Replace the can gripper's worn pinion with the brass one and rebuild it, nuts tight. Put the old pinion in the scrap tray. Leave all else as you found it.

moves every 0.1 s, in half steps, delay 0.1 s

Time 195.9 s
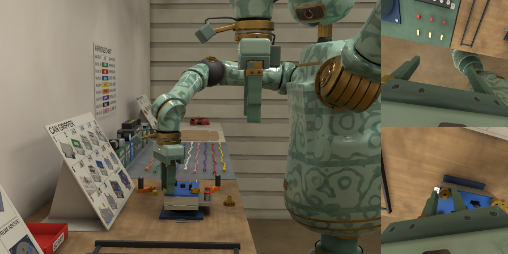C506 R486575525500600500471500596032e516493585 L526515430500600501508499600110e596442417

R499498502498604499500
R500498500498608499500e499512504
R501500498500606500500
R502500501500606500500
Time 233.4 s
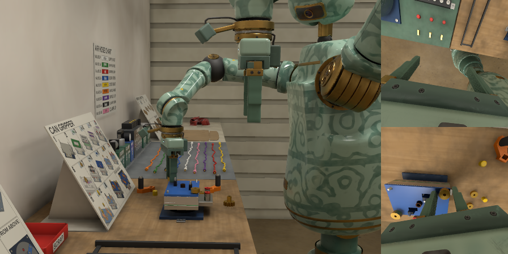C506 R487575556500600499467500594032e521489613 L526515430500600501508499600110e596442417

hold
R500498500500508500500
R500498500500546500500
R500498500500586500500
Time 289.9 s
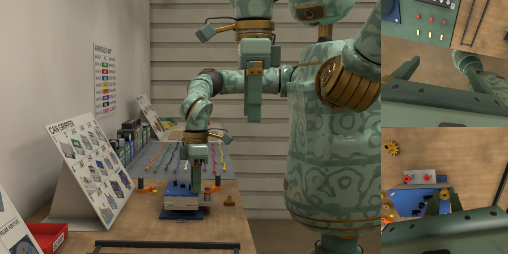C506 R505574525500600500535500406022e516500593 L526515431500600501508499600110e596442417

R500500497499394502500
R500500497499394502500
R500500497500394503500
R500500497502394501500
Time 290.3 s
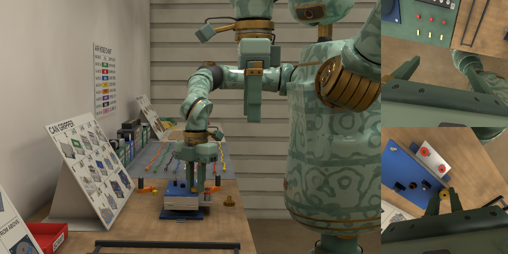C506 R505574525500600500592500460022e516495592 L526515431500600501508499600110e596442417

R500500497502392501500
R501500496499392502500
R501500496499394502500
R501500496502394501500
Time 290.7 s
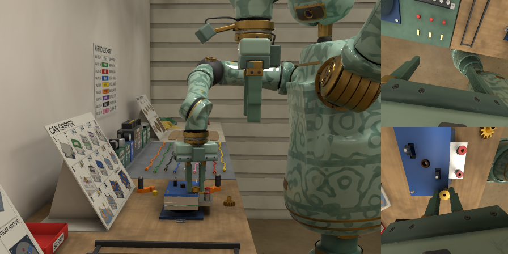C506 R505574525500600500592500539022e516491591 L526515431500600501508499600110e596442417

R503500497500394503500
R503500497499394502500
R503500497500392500500
R503500497500394500500
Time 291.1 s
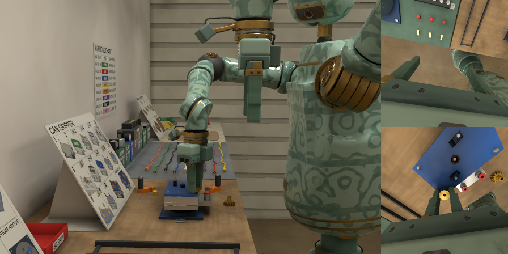C506 R504574525500600500535500594022e517488589 L526515431500600501508499600110e596442417

R503500497502394501500
R501500498502394501500
R501500498500402500514
R501500498500438500510
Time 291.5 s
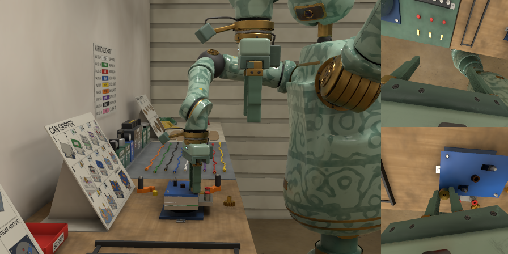C506 R504574524500600500457500590022e517486588 L526515430500600501508499600110e596442417

hold
hold
R502500501500508500500
R502500501500546500500
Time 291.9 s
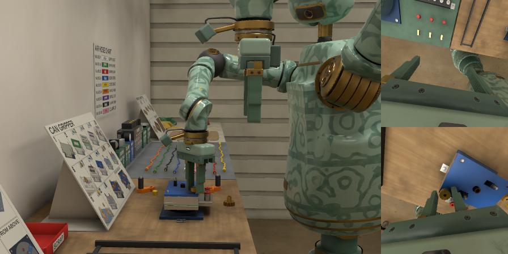C506 R504574524500600500442500581032e517486588 L526515430500600501508499600110e596442417

R502498501500586500500e498512509
R502498501500602500500
R500500500500606500500
R500500500500606500500
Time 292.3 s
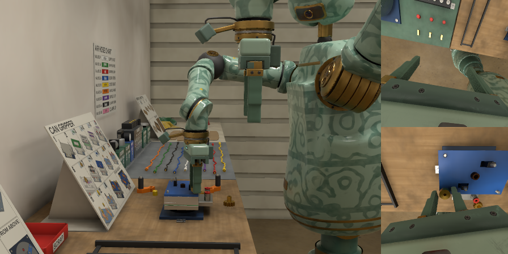C506 R505574524500600500501500600032e517489589 L526515431500600501508499600110e596442417

R500498500497606500500
R502498501497606500500
R502500501498606499500
R501500498500606500500
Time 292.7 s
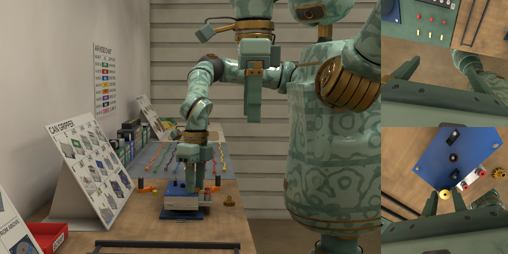C506 R505574525500600500573500568032e516491590 L526515431500600501508499600110e596442417

R501500498500606500500
R503500500498604499500
R502498501498606499500
R500498500500606500500
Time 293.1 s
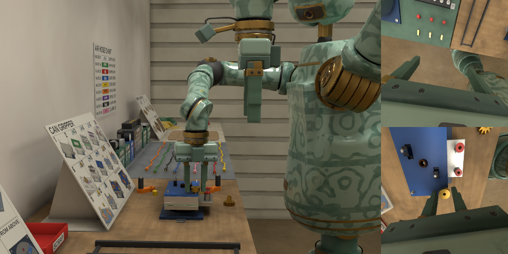C506 R505574524500600500600500494032e516494592 L526515430500600501508499600110e596442417

R500500500500606500500
R500500500500606500500
R502500501500606500500e499526507
R500500500500606500500
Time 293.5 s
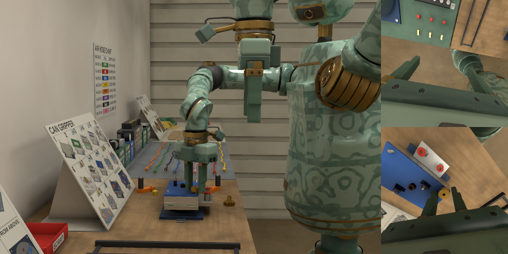C506 R505574524500600500564500423032e516499593 L526515430500600501508499600110e596442417

R501500498498606499500
R501500498500606500500
R500500500500606500500
R500500500500606500500
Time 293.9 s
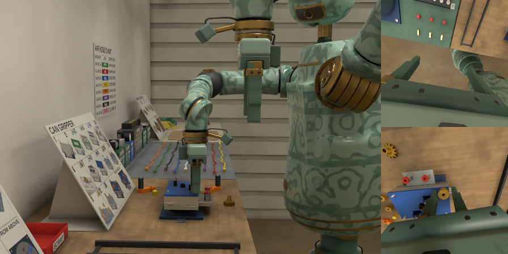C506 R505574524500600500489500401032e516504594 L526515430500600501508499600110e596442417

R500498500500606500500
R502500501500606500500
R502500501500606500500
R500500500500606500500
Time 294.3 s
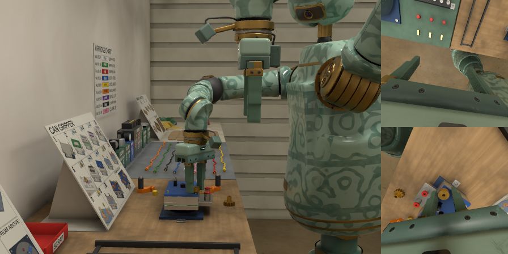C506 R505574524500600500420500440032e517509595 L526515430500600501508499600110e596442417

R500500500498606499500
R502500501498606499500
R502500501500598500500
R502500501500560500500
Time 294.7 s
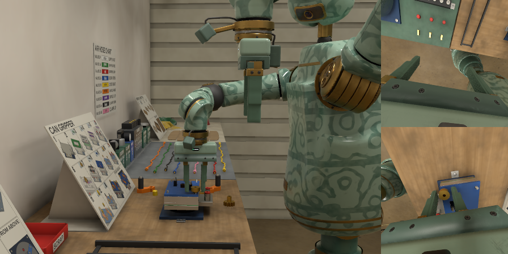C506 R505574524500600500401500516032e518516595 L526515431500600501508499600110e596442417

R500498500500520500500
hold
R500500500500498500468
hold
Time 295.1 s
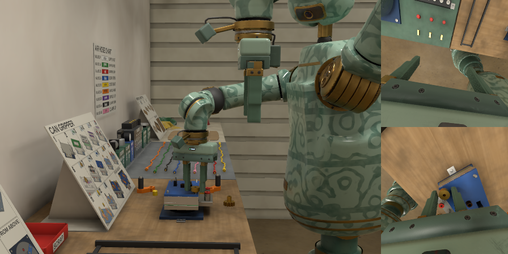C506 R504574524500600500406500533032e518516595 L526515430500600501508499600110e596442417

hold
hold
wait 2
R500500500502456501500
R500500500502410501500
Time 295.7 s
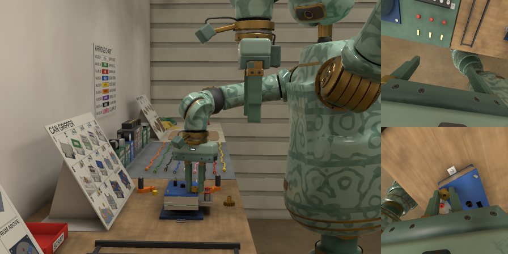C506 R505574524500600500404500528022e517515595 L526515430500600501508499600110e596442417

R500500500502396501500
R500500500502394501500
R500500500500394503500
R500500500500394503500
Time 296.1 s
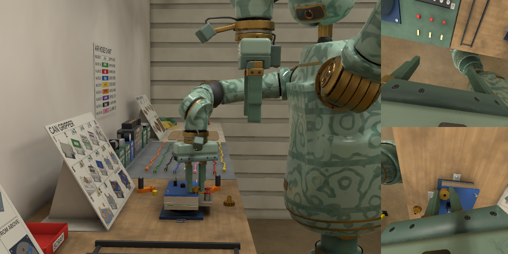C506 R505574524500600500412500452022e516509595 L526515431500600501508499600110e596442417

R498500499500394503500
R498500499500394503500
R498498499500394503500
R498498499500392503500
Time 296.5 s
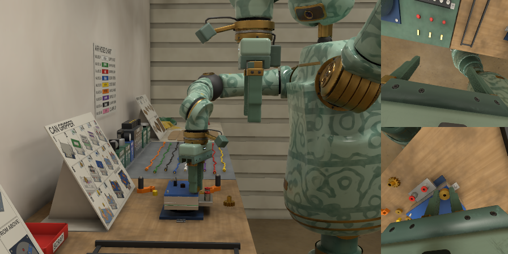C506 R505574524500600500474500403022e516503594 L526515431500600501508499600110e596442417

R498500499499392502500
R498500499499394502500
R497500497500394503500
R498500496500394503500
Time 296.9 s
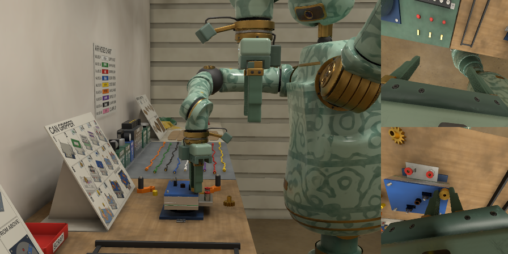C506 R505574525500600500553500415022e516498593 L526515431500600501508499600110e596442417

R498500496499394502500
R500500497499394502500
R500500497500392503500
R500500497502394501500
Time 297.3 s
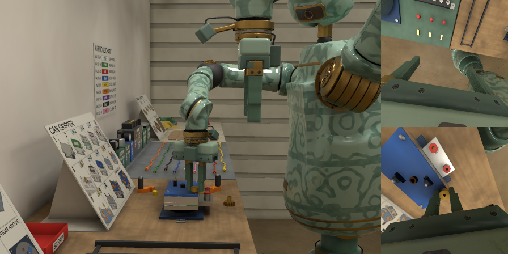C506 R505574525500600500598500480022e516493592 L526515431500600501508499600110e596442417

R501500496502394501500
R501500496500394503500
R501500496499392502500
R501500498500394500500
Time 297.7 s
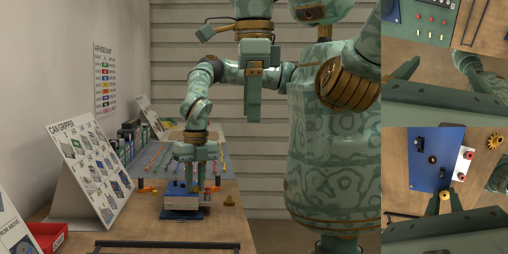C506 R504574525500600500582500557022e516490590 L526515431500600501508499600110e596442417

R501500498500394500500
R501500498502394501500
R501500498502394501500
R501500498500394500500
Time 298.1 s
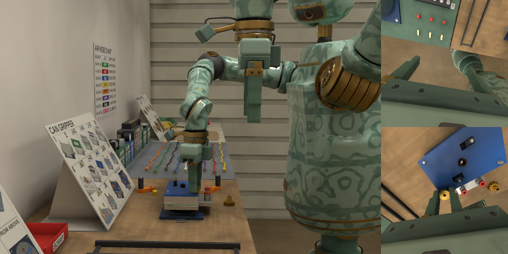C506 R504574525500600500515500599022e517487588 L526515431500600501508499600110e596442417

R501500498500394500500
R501500498502402501500
R503496500502438501500
R502494501500478500500
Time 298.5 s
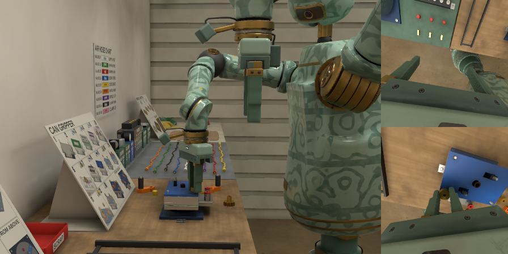C506 R504574524500600500444500583022e517486588 L526515431500600501508499600110e596442417

hold
hold
R500498500
hold
hold
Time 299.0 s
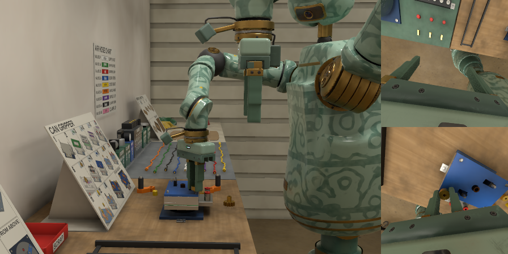C506 R504573524500600500441500581022e517485588 L526515430500600501508499600110e596442417

R500482500500504500500
R500466503500508500500
R499460517500518500500
R495464537500528500500
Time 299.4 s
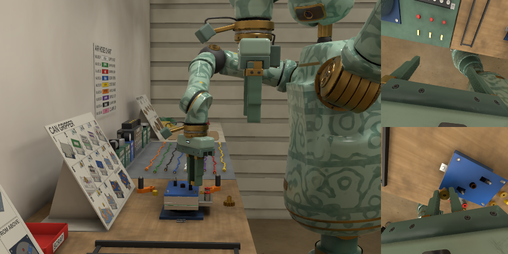C506 R504567526500600500447500585022e518482590 L526515430500600501508499600110e596442417

R488486561500532500500
R482510577500534500500
R482522584501534498500
R483522585501534498500
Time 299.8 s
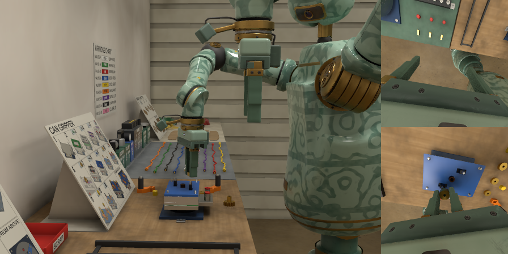C506 R501568541500600500471500596022e520481604 L526515431500600501508499600110e596442417

R483520585500534500500
R482520584500536500500
R483522582500536500500
R483522582500534500500
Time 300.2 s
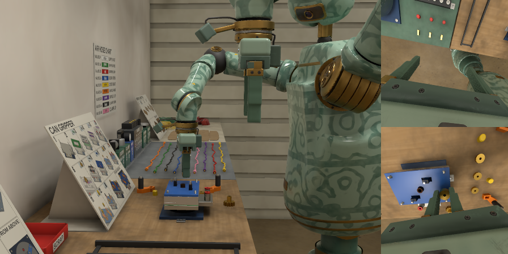C506 R497573560500600499497501600022e524483618 L526515431500600501508499600110e596442417

R482520584502534501500
R483520585502534501500
R483522585500534500500
R482522584500536500500
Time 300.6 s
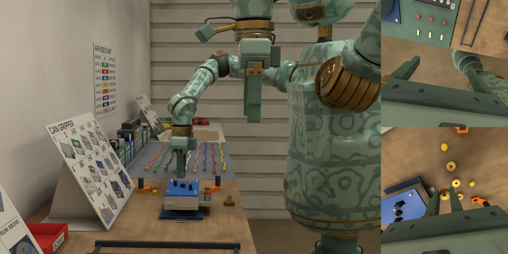C506 R494578578500600499523501597022e529487630 L526515431500600501508499600110e596442417

R483524582500536500500
R487528575500534500500
R490544549500528500500
R495556522502522501500
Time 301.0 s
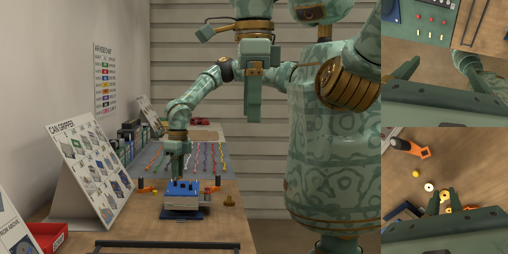C506 R491585593500600499547501588022e534492638 L526515431500600501508499600110e596442417

R499548507502514501500
R500530503
R500514500
R501506498500500500500
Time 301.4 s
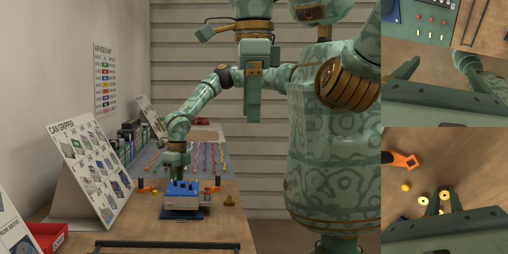C506 R490593594500600500552500585022e533497637 L526515431500600501508499600110e596442417

hold
R500500500500500500515
R500500500500500500511
hold
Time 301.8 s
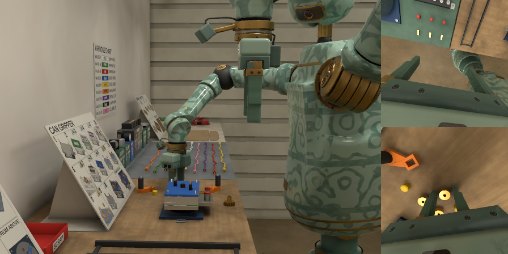C506 R490593594500600500553500585033e532497637 L526515431500600501508499600110e596442417

hold
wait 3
L501502498503500500500
L500506497504500501500
L501512496509502502500e505524473
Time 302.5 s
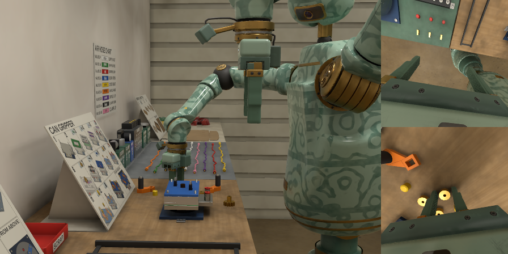C506 R490593594500600500553500585033e532497637 L526516430499600503508497600110e596443416

L501518496513502500500e505538460
R501498498 L500524494516502500500e503548456
L497532497520506501500e502560452
L496538505521508502500e498570449
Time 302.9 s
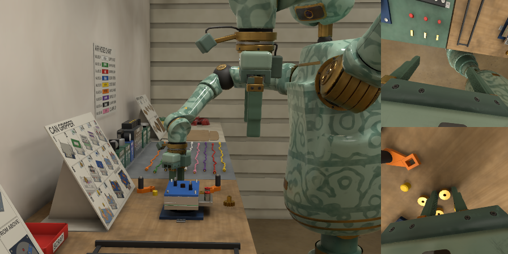C506 R490593594500600500553500585033e532497637 L526521429499599515511485598110e596454406

L494544510523510501500e488580448
L489550519524514499500e476590448
L483554530524518499500e465598452
L477556543524524499500e451602459
